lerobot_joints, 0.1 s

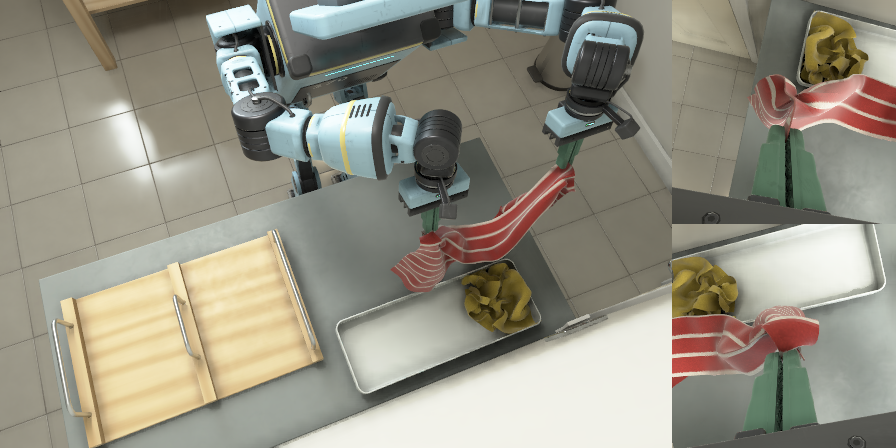R joints 146 9 -90 65 -81 95 -124, 593 -36 326, 34 0 -94, 0 -100 0, 2. L joints 145 39 -81 81 95 -105 44, 568 253 354, 34 0 -94, 0 -100 0, 2. Torso joints 412. Base. Camera 829 -350 1205, -32 16 -94, 35 94 4
{"right_j1.pos": 146.4, "right_j2.pos": 8.9, "right_j3.pos": -90.1, "right_j4.pos": 64.6, "right_j5.pos": -81.5, "right_j6.pos": 95.5, "right_j7.pos": -124.0, "right_grip.pos": 2, "left_j1.pos": 144.9, "left_j2.pos": 38.5, "left_j3.pos": -81.1, "left_j4.pos": 81.1, "left_j5.pos": 94.8, "left_j6.pos": -105.0, "left_j7.pos": 43.9, "left_grip.pos": 2, "t1.pos": 411.7, "forward.pos": 0.0, "left.pos": 0.0, "turn_left.pos": 0.0}

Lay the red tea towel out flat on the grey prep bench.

{"right_j1.pos": 146.4, "right_j2.pos": 10.1, "right_j3.pos": -90.1, "right_j4.pos": 65.8, "right_j5.pos": -81.5, "right_j6.pos": 95.5, "right_j7.pos": -123.9, "right_grip.pos": 0, "left_j1.pos": 144.7, "left_j2.pos": 38.4, "left_j3.pos": -81.1, "left_j4.pos": 81.3, "left_j5.pos": 94.7, "left_j6.pos": -104.9, "left_j7.pos": 44.2, "left_grip.pos": 0, "t1.pos": 411.7, "forward.pos": -0.1, "left.pos": 0.0, "turn_left.pos": 0.0}
